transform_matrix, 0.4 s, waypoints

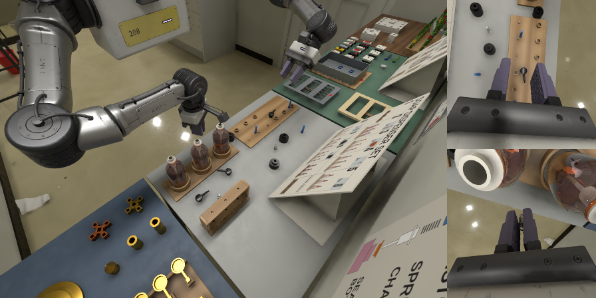R 369 -71 114, 0 0 -100, 50 -87 0, 9. L 470 270 205, -5 -70 -71, -100 7 0, 32. Base. Camera 789 -329 608, -47 41 -78, 69 73 -3
right matrix: 0.866 0.500 0.002 0.369 0.500 -0.866 -0.001 -0.071 0.002 0.002 -1.000 0.114; gripper: 0.009
left matrix: -0.047 -0.998 -0.046 0.470 -0.707 0.066 -0.704 0.270 0.706 -0.001 -0.708 0.205; gripper: 0.032
base: 0.000 0.000 0.000

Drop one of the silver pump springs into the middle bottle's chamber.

right matrix: 0.866 0.500 0.004 0.405 0.500 -0.866 0.000 -0.092 0.004 0.002 -1.000 0.204; gripper: 0.007
left matrix: -0.044 -0.998 -0.042 0.471 -0.709 0.061 -0.703 0.270 0.704 -0.001 -0.710 0.206
